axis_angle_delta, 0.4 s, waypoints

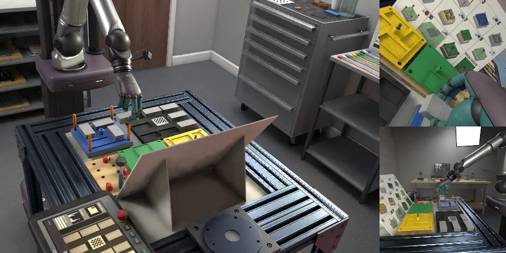R 569 39 963, 1 -13 -99, 100 2 1, 28, tips 16 24 124, 23 68 126, 6 67 126, -10 42 56, -22 42 51. Base. Camera 1597 -443 1643, -69 49 -53, 53 84 9

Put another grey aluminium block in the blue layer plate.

position: -0.5 -8.3 -0.6; rotation: -0.53 -0.53 0.66 0.5; gripper: 1.3; thumb: 0.2 2.7 -0.9; index: -0.2 -1.5 -0.4; middle: -0.1 -1.4 -0.6; ring: -0.1 0.0 0.1; little: 0.1 -0.1 0.1
base: 0.0 0.0 0.0
